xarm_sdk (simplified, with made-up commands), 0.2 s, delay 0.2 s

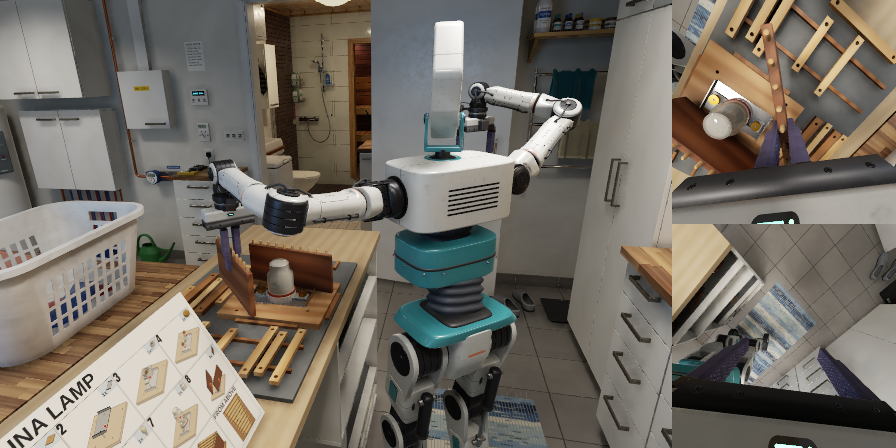R 350 -368 319, 0 0 -100, 0 -100 0, 128. L 207 587 164, 0 1 -100, -10 99 1, 14. Base. Camera -895 761 647, 86 -38 -33, -42 -91 -3
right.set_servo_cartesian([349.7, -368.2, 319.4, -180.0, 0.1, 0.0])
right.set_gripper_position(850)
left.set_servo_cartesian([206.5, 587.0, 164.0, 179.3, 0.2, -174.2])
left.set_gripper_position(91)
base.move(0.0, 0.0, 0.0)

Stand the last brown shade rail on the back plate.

right.set_servo_cartesian([349.6, -368.5, 319.1, -179.9, 0.0, 0.0])
left.set_servo_cartesian([149.8, 524.8, 164.0, 180.0, 0.0, -130.9])
left.set_gripper_position(0)
base.move(-0.3, 0.0, 0.0)
